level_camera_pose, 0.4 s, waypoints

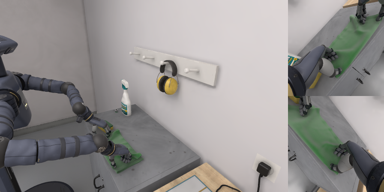R -123 624 625, 1 100 1, 61 -2 79, 36, tips 15 21 124, 21 73 125, 4 72 125, -12 73 122, -28 75 109. L -253 624 820, 4 100 -9, -99 3 -14, 36, tips 15 -22 124, 21 -72 125, 4 -72 125, -12 -73 122, -27 -75 109. Camera 645, 0 39 92, 100 0 0
R469656406501600501561498579036t500500500i500500500m500500500r500500500l500500500 L437656455504600491401503486036t500500500i500500500m500500500r500500500l500500500

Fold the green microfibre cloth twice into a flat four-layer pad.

R469657406501600501561499579036i500499500m500501501 L437657455504600491401503485037t500501501
